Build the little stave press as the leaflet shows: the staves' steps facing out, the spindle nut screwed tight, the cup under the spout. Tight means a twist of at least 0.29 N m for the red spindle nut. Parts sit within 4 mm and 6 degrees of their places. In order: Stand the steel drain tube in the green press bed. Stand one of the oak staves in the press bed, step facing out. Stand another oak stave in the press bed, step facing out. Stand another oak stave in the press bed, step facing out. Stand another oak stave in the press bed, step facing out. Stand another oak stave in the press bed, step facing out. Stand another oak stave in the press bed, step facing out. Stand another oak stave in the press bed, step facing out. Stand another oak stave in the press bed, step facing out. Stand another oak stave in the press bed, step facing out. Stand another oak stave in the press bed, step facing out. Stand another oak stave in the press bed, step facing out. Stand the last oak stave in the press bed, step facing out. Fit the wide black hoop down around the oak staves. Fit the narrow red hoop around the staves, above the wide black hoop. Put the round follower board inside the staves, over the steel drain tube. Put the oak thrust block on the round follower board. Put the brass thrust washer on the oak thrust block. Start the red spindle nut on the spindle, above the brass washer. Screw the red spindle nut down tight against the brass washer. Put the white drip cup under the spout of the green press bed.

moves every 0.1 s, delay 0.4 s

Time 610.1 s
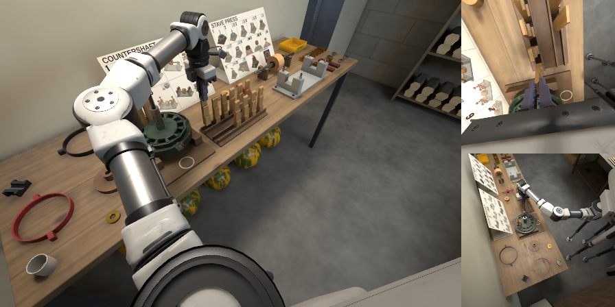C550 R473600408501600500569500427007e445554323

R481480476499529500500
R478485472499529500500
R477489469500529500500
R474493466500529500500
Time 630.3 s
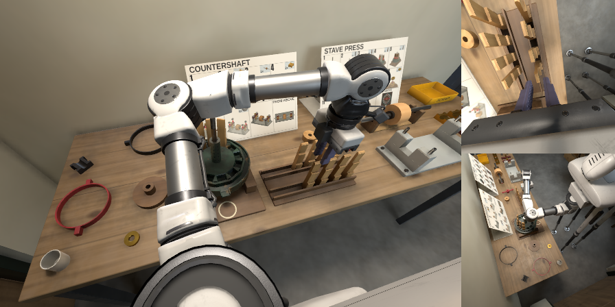C550 R560601339501600500527500404022e471559337

R488500511 B486491501
R489500510 B487492500
R490500509 B488492500
R491501509 B489493500
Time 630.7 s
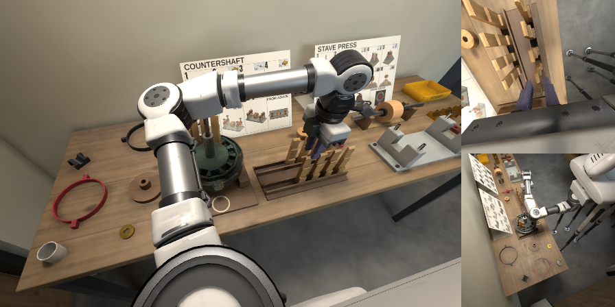C550 R554601343501600500527500404022e466560335

R492500508 B490494500
R493500507 B491494500
R493500506 B492495500
R494501506 B493496500
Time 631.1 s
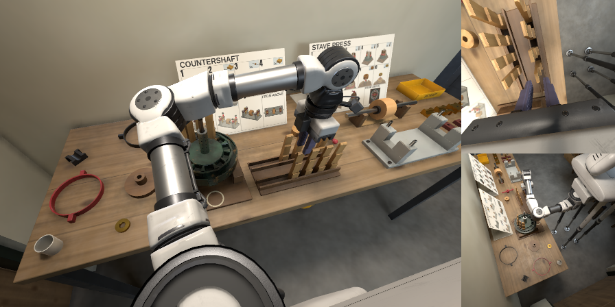C550 R550600347501600500527500404022e462560334

R496500504 B495497500
R497500503 B497498501
hold
hold
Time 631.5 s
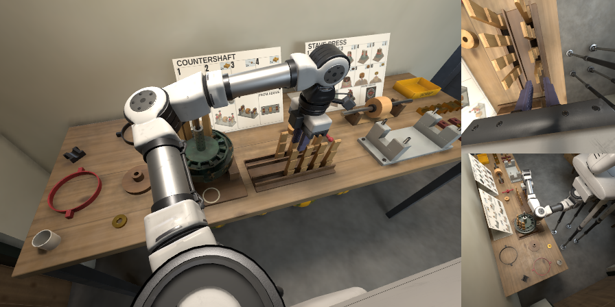C550 R547601350501600500527500404022e460561333

hold
hold
R502505501500500501500
R503511501
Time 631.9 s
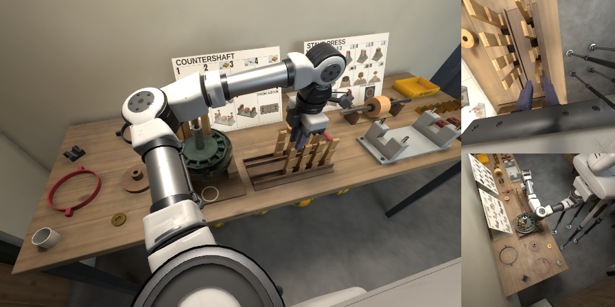C550 R546601351500600500527500404022e459561332

R503515501500500501500
R501515501
R500512500
R500509500
